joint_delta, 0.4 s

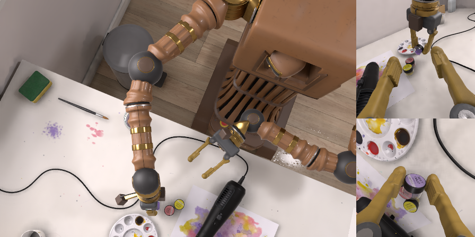R joints 93 30 81 60 94 64 97, 670 -227 805, 32 15 -94, -87 -35 -35, 32. L joints 77 7 81 107 -12 74 95, 506 -139 880, 89 -46 -9, -46 -89 0, 48. Torso joints 251. Camera 576 -179 1910, -17 -7 -98, -39 92 0

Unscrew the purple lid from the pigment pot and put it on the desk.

R534632479760341342469494 L502506499496499478503500
